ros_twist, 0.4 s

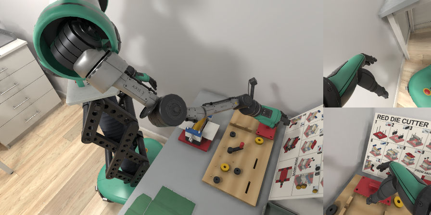R 663 -259 861, 44 27 -86, 70 -70 14, 96, tips 15 -9 124, 24 103 125, 6 103 125, -10 41 66, -21 39 59. L 185 247 744, 0 0 -100, -100 0 0, 96, tips 15 12 123, 21 -106 124, 4 -106 125, -13 -107 122, -28 -104 102. Base. Camera 126 -722 1579, 10 69 -72, 97 -24 -9

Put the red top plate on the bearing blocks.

right_twist: {linear: {x: -0.002, y: -0.001, z: -0.011}, angular: {x: 0.00, y: 0.00, z: 0.00}}
right_gripper: {position: 0.064}
right_thumb: {thumb_x: 0.000, thumb_y: 0.045, thumb_z: 0.001}
right_index: {index_x: 0.000, index_y: -0.045, index_z: 0.001}
right_middle: {middle_x: 0.000, middle_y: -0.044, middle_z: 0.000}
right_ring: {ring_x: 0.000, ring_y: 0.000, ring_z: 0.000}
right_little: {little_x: 0.000, little_y: 0.000, little_z: 0.000}
left_twist: {linear: {x: 0.000, y: 0.000, z: 0.000}, angular: {x: 0.00, y: 0.00, z: 0.00}}
left_gripper: {position: 0.096}
left_thumb: {thumb_x: 0.000, thumb_y: 0.000, thumb_z: 0.000}
left_index: {index_x: 0.000, index_y: 0.000, index_z: 0.000}
left_middle: {middle_x: 0.000, middle_y: 0.000, middle_z: 0.000}
left_ring: {ring_x: 0.000, ring_y: 0.000, ring_z: 0.000}
left_little: {little_x: 0.000, little_y: 0.000, little_z: 0.000}
cmd_vel: {linear: {x: 0.000, y: 0.000}, angular: {z: 0.000}}
